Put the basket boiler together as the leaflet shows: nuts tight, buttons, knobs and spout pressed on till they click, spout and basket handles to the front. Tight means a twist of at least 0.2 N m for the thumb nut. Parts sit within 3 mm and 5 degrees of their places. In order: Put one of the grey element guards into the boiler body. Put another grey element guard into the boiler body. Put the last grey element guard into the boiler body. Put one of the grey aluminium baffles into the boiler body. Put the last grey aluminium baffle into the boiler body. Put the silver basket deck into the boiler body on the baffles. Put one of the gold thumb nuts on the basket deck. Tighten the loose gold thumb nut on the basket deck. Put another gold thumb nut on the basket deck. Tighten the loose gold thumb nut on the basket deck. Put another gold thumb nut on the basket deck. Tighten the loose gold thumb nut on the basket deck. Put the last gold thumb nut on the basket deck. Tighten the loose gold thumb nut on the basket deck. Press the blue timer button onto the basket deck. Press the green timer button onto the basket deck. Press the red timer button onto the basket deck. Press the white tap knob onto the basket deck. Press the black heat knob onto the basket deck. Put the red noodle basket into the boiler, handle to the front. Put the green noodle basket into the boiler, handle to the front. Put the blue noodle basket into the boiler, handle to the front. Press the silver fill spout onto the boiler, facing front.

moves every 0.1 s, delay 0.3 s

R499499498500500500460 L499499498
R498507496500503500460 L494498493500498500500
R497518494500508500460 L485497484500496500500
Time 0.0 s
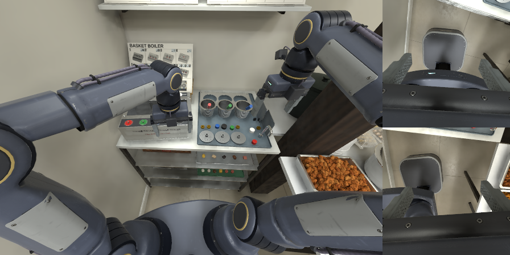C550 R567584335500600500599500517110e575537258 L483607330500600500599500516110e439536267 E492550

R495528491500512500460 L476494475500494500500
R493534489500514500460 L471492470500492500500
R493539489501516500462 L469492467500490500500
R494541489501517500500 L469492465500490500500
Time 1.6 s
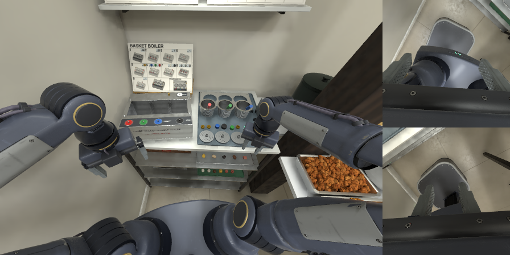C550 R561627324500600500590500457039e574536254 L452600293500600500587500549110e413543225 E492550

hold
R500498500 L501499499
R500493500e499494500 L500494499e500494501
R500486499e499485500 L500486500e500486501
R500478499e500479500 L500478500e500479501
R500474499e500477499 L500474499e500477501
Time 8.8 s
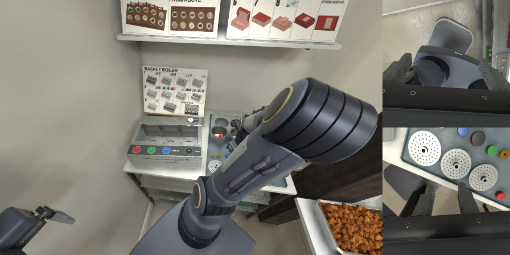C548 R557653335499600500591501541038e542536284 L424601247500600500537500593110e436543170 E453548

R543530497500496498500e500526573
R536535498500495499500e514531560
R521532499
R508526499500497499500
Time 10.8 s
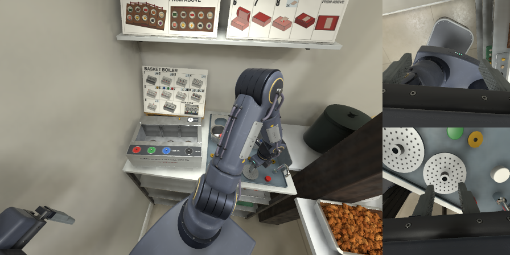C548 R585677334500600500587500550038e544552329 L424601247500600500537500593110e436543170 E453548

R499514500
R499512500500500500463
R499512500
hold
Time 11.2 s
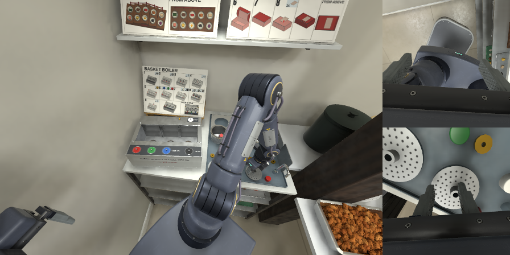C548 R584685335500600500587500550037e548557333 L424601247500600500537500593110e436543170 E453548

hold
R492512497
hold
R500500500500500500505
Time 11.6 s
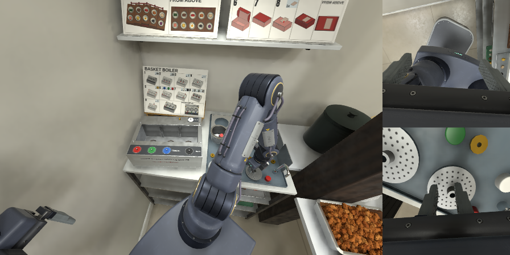C548 R586685336504600502587496550018e549557334 L424601247500600500537500593110e436543170 E453548

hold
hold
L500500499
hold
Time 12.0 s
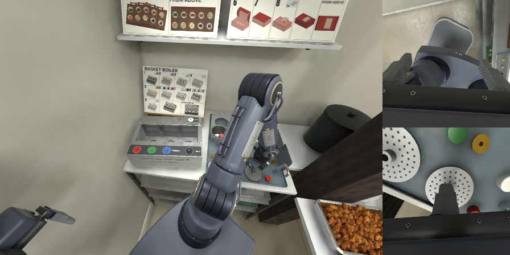C548 R585684335503600501587497550000e548556333 L424601247500600500537500593110e436543170 E453548

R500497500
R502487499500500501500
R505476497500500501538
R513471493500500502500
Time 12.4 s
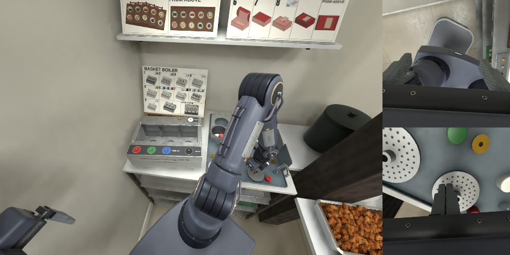C548 R585685335503600501587497550000e548556333 L424601247500600500537500593110e435543170 E453548

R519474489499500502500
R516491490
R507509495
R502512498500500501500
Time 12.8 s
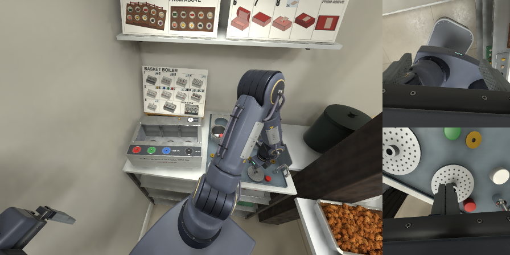C548 R586678334502600501587498550000e546552329 L424601247500600500537500593110e435543170 E453548

hold
hold
hold
hold
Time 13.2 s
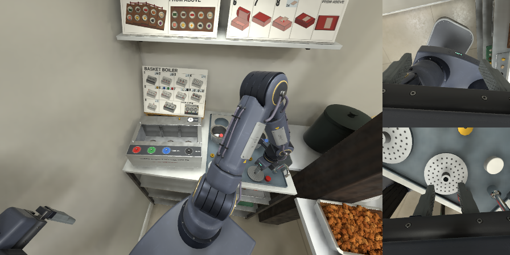C548 R592676332500600500587500550036e548554330 L424601247500600500537500593110e435543170 E453548

hold
R499512501
R498524502
R498527501499499499500
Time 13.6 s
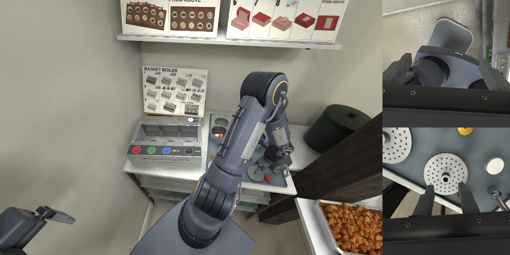C548 R592677332499600500587500550038e548554330 L424601247500600500537500593110e435543170 E453548

R498522500
R498512500500500500500 L499500499
hold
R500499499
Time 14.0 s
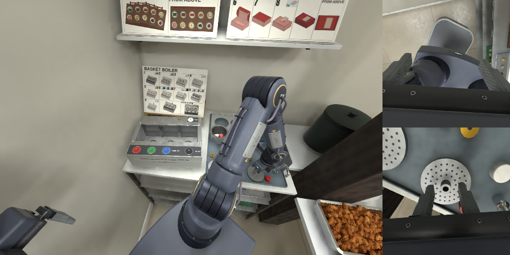C548 R591686332500600500586500550038e552559334 L424601247500600500537500593110e435543170 E453548

R500499499500500500462
hold
hold
hold
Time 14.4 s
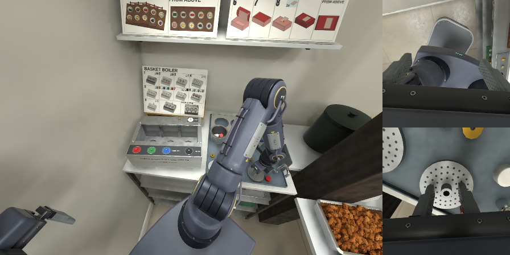C548 R591688332500600500587500550038e553561335 L424601247500600500537500593110e435543170 E453548

hold
hold
hold
hold
hold
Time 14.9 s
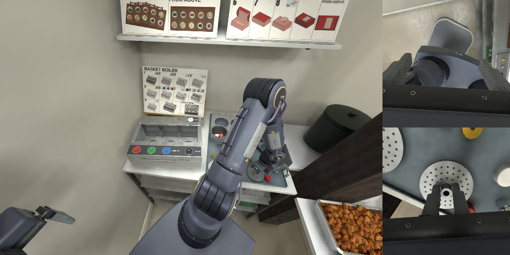C548 R591688332500600500587500550017e553561335 L424601247500600500537500593110e435543170 E453548

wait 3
R500500499
hold
hold
R499485499
R497469499500499500500
R494458501500495500500
R490455503500491500500
R483456507500488500500
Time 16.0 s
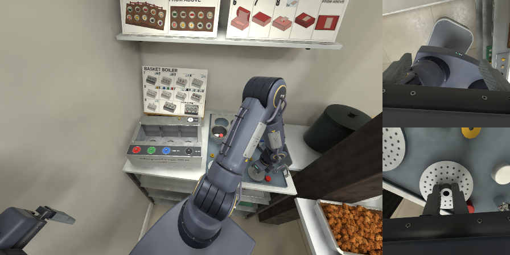C548 R591684332500600500586500550017e552559334 L424601247500600500537500593110e435543169 E453548

R476461511500487500500
R468465517500487500500
R463469519500489500500
R460473521500490500500
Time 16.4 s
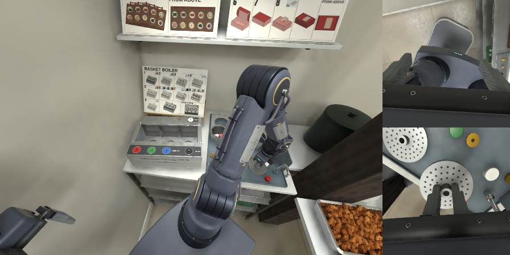C548 R586666335500600500579500562017e542546322 L424601247500600500537500593110e435543170 E453548

R457477521500490501500
R454478522500490501500
R455479521500490500500
R454476522500489500500
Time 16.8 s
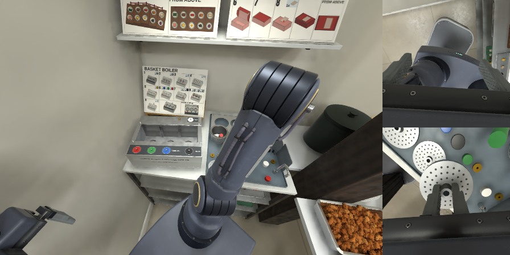C548 R570653343500600500568500574017e539537302 L424601247500600500537500593110e436543170 E453548

R456475522500489501500
R456477523500489501500
R456479522500489500500
R455480521500489500500
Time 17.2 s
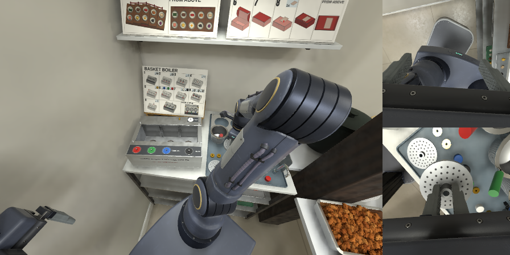C548 R550644352501600500555500583017e541536292 L424601247500600500537500593110e436543170 E453548

R454479520500489501500
R455479520500489501500
R455480521500490501500
R455483521500490500500
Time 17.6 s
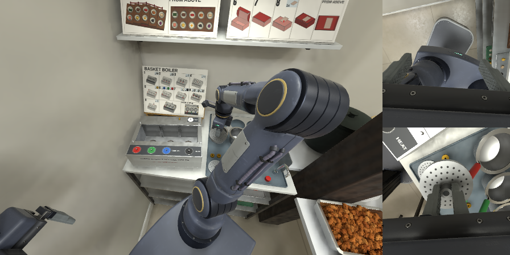C548 R531635361501600500541500591017e542537293 L424601247500600500537500593110e436543170 E453548

R454487522500489500500
R454495522500487500500
R458506521500485501500
R471524516500484501500
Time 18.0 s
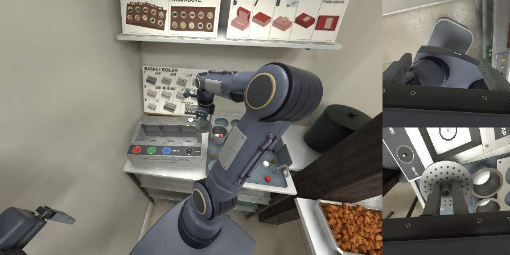C548 R512627369501600500527500596017e540538302 L424601247500600500537500593110e436543170 E453548

R482539511501485501500
R493544505501491500500
R498543501
R500535499
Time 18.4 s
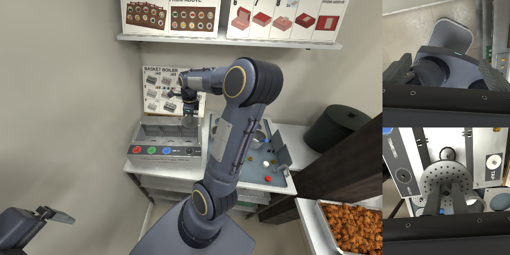C548 R497633377500600499505501600017e532540315 L424601247500600500537500593110e436543170 E453548

R500525499
R500513498
hold
hold
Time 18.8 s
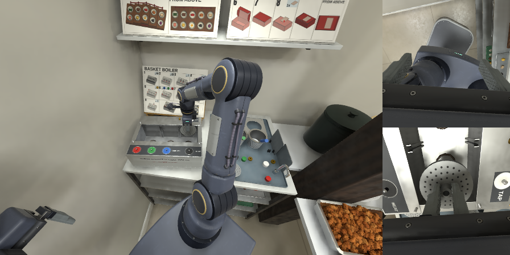C548 R495650378500600500500500600017e527544324 L424601247500600500537500593110e436543169 E453548

R501498499
hold
hold
R501499499
hold
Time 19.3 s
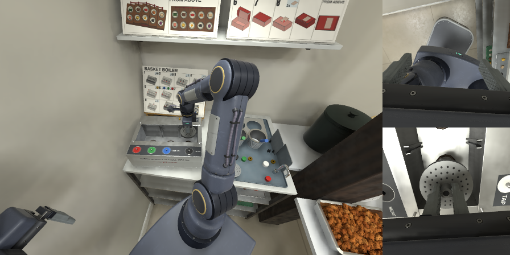C548 R495652378500600500500500600017e526545325 L424601247500600500537500593110e436543170 E453548

R501499499
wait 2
R500510499
R500522499
R500533499
R500537499
R500537497
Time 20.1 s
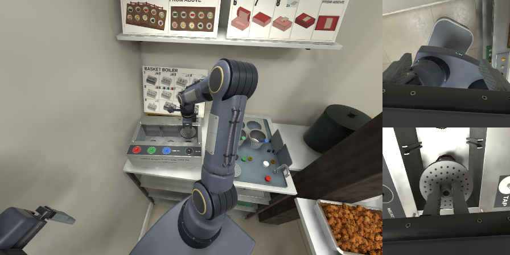C548 R495655378500600500500500600017e525545326 L424601247500600500537500593110e436543170 E453548

R501533497
R501526497
R501518499
R500509499
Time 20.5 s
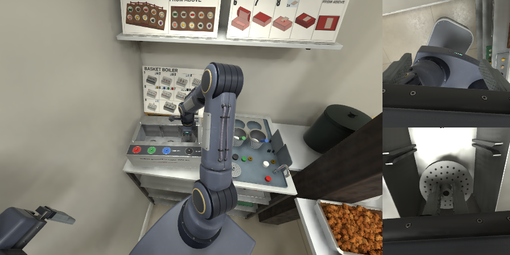C548 R495671377501600499500501600017e521551334 L424601247500600500537500593110e436543169 E453548

R500502499
R500499499
hold
hold
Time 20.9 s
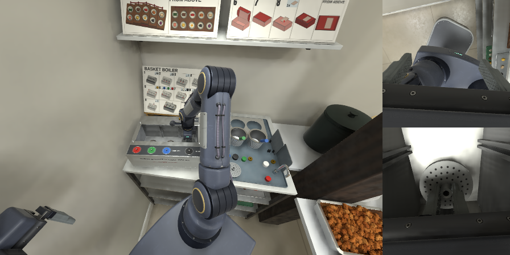C548 R495678377500600500500500600017e518555339 L424601247500600500537500593110e436543169 E453548

R500500500
R500501500
R500502500
R500504499
R499505499
R499505499
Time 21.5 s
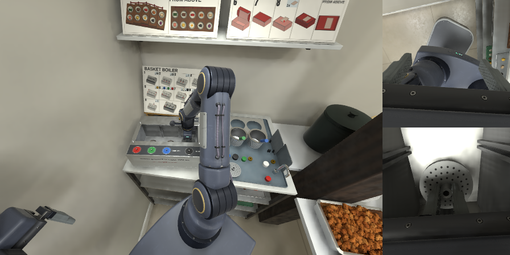C548 R495678378500600500500500600017e518555339 L424601247500600500537500593110e436543170 E453548

R500504499
R501503499
R500504499
R500504499
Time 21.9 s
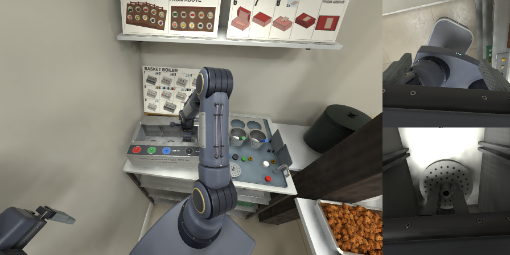C548 R494680378500600500500500600017e517557341 L424601247500600500537500593110e436543170 E453548

R500505499
R501504499
hold
hold
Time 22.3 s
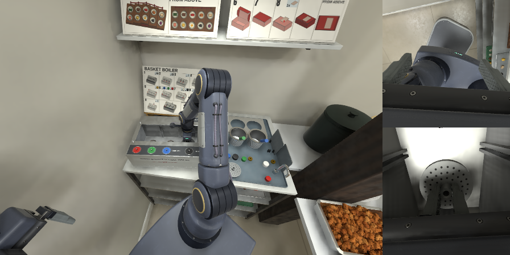C548 R494683378501600500500500600017e516558342 L424601247500600500537500593110e436543170 E453548

R500499499
hold
R500499499500500500517
hold
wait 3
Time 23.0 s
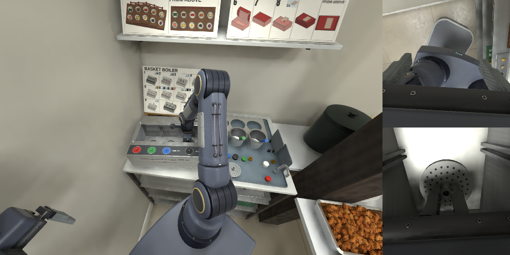C548 R494684378500600500500500600017e516559343 L424601247500600500537500593110e436543170 E453548

hold
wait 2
R501484498
R501469497
R501461497
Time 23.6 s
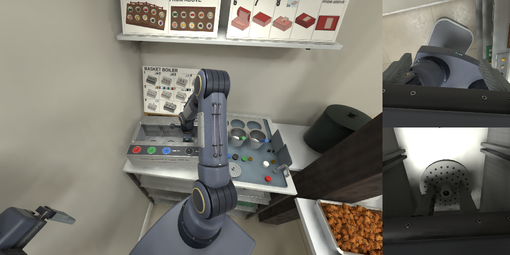C548 R494684378500600500500500600034e516559343 L424601247500600500537500593110e436543170 E453548

R501462498
R501460499500500501500
R502459498500499501500
R508457492500497502500
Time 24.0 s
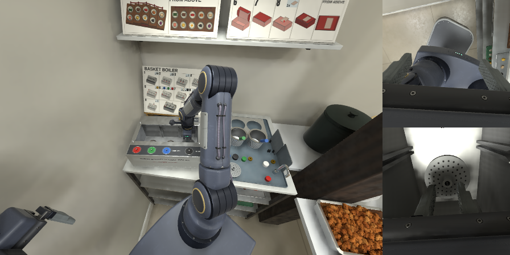C548 R495676377500600500500500600034e519553337 L424601247500600500537500593110e436543169 E453548

R516457484500496503504
R529468476500495504500
R538482471499495503500
R542494467499496503500
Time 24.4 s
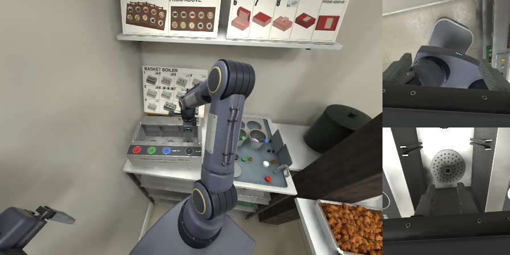C548 R496657376499600500498500600034e526545326 L424601247500600500537500593110e436543169 E453548

R541501466500497503500
R542505466500497502500
R542508467499497502500
R540513468499497502500
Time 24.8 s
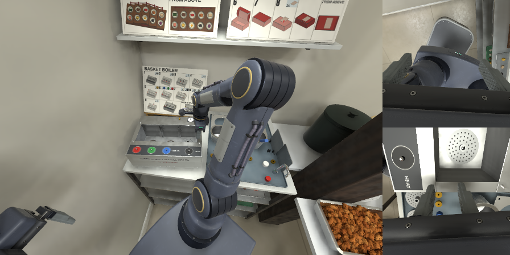C548 R510648365494600499491500600038e536539310 L424601247500600500537500593110e436543170 E453548

R538520468500496502500
R532527470500496503500
R526534471499496503500
R514539481499496503500
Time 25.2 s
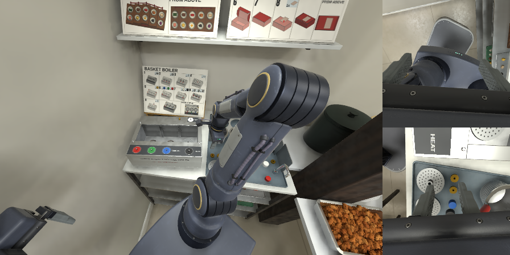C548 R528651352490599499487500599038e540537298 L424601247500600500537500593110e436543170 E453548

R503538492500496502500
R499533497
R498526498
R499514499
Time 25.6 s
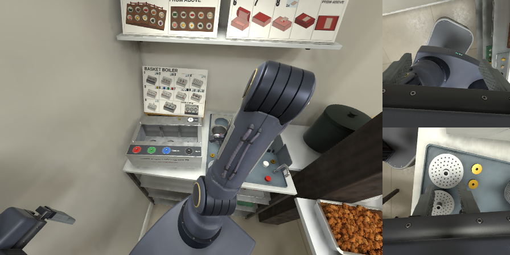C548 R539665341485599497482500598038e538539307 L424601247500600500537500593110e435543170 E453548

hold
hold
hold
hold
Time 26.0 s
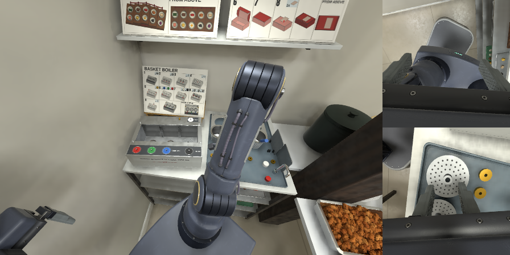C548 R538677340484599497480500598038e538544320 L424601247500600500537500593110e436543170 E453548

hold
R500500500
hold
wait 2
R497511500
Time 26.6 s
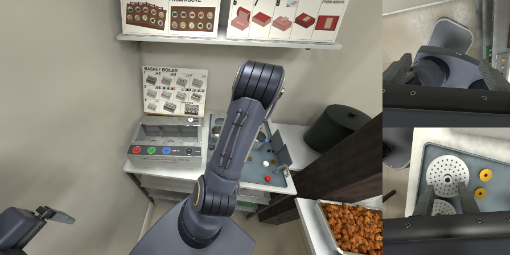C548 R538677340485599497480500598038e538544320 L424601247500600500537500593110e436543170 E453548

R496523501
R496525500
R496520499
R497511498500500500500
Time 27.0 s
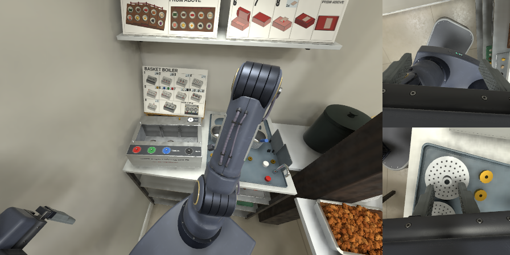C548 R537680341485599497480500598038e538545323 L424601247500600500537500593110e436543170 E453548

R499504498
hold
R500499499500500500462
hold
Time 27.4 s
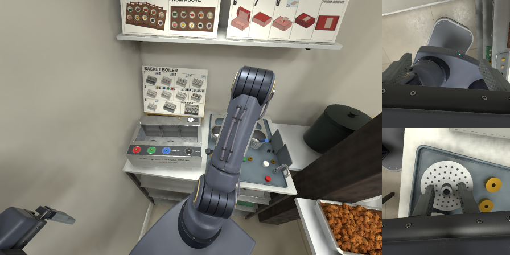C548 R536687340485599497480500598038e541552331 L424601247500600500537500593110e436543170 E453548

hold
hold
hold
hold
hold
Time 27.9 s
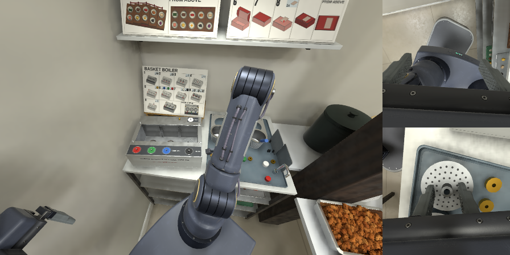C548 R536687340485599497480500598030e541552331 L424601247500600500537500593110e436543170 E453548

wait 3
R502486501
R504471503
R505461502
R504459500
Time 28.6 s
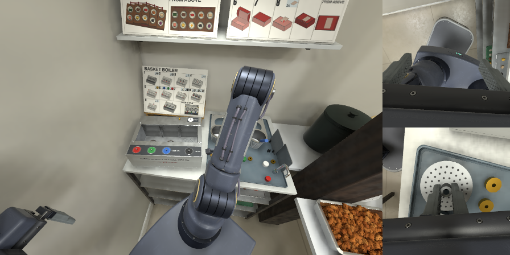C548 R536687340485599497479500598016e541552331 L424601247500600500537500593110e436543170 E453548

R504457501
R503457502500501500500
R495455506500502500500
R484454510500503500500
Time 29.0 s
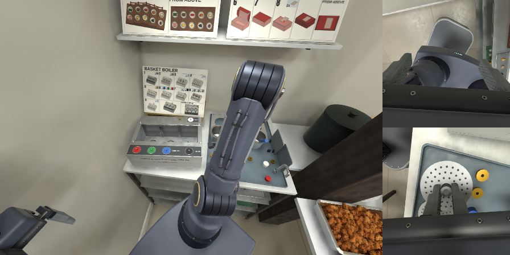C548 R538673341485599497479500598016e537542316 L424601247500600500537500593110e436543170 E453548

R470461513
R459471516500502500500
R452481519500503501500
R449487521500503501500
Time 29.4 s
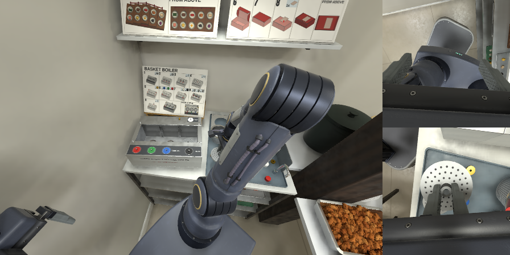C548 R536654344485599498482500598016e541537295 L424601247500600500537500593110e435543170 E453548

R449490520500502501500
R449491519500502501500
R450492517500502501500
R449492516500502500500
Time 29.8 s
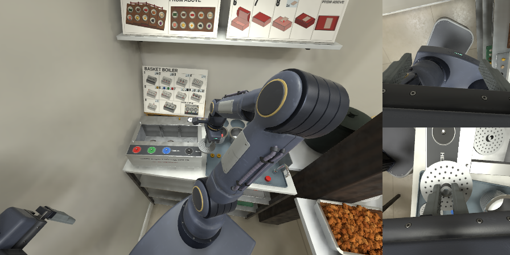C548 R517645351485599498485500599016e542537295 L424601247500600500537500593110e436543170 E453548

R450492517500503500500
R451491518500503501500
R451489518500502501500
R451487517500502501500
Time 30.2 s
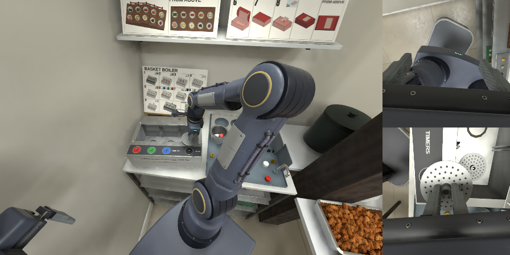C548 R498642357485599498488500599016e538538305 L424601247500600500537500593110e436543170 E453548

R450488517501502500500
R449489517501502500500
R448492516500502501500
R447496516500502501500
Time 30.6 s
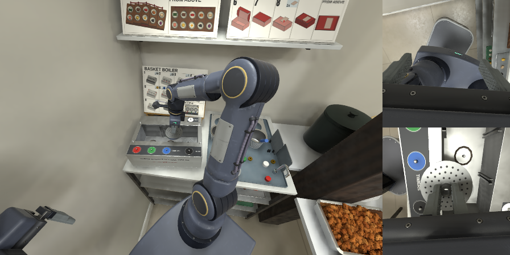C548 R477638365485599498491501600016e529541317 L424601247500600500537500593110e436543170 E453548

R449503516500503501500
R453511516501503500500
R464523514501503500500
R477532510501503501500
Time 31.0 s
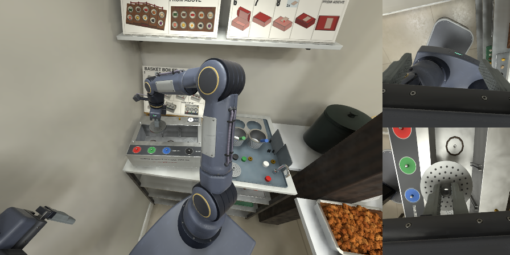C548 R455634372485599498494501600016e516546327 L424601247500600500537500593110e436543170 E453548

R490534505
R498528501
R502516499
R502505499
